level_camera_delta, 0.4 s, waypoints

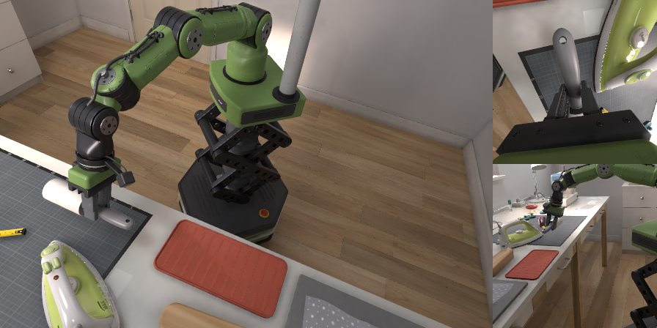R -266 594 370, -12 95 -28, -37 -31 -88, 25. Camera 1432, 9 74 67, 99 -12 0

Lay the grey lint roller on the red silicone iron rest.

R499496500500500500475
